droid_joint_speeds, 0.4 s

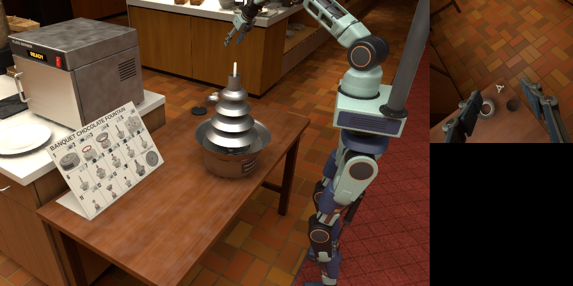R joints 29 58 -20 58 31 34 -20, 667 -502 356, 46 -34 -82, -59 -81 0, 68. Torso joints 451. Base. Camera 151 1313 923, 27 -80 -54, -95 -33 1

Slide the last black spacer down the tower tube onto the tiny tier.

[-0.02, 0.00, -0.05, -0.01, 0.06, 0.03, -0.02, 0.50, -0.031, 0.000, 0.000, 0.000]
